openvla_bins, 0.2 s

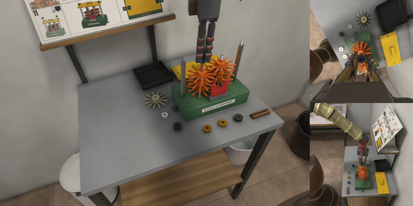R 150 -156 600, 10 70 71, 1 -71 70, 21. Base. Camera 545, -11 -70 -71

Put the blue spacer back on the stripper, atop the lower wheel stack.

128 130 130 129 137 137 24 128 128 128
